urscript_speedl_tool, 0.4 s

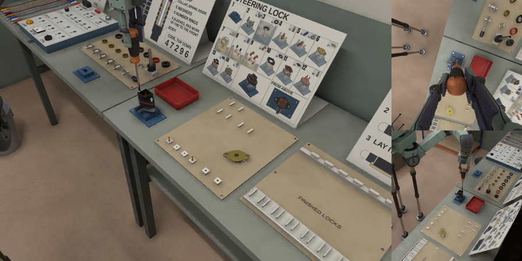R -173 428 838, 0 100 0, 48 0 87, 31. Base. Camera 682, 0 68 73, 100 0 0

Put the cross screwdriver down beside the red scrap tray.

speedl(in_tool([-0.024, 0.036, -0.048, 0.05, -0.07, 0.60]), a=5)
rq_move(208)
set_base([0.000, 0.000, 0.000])
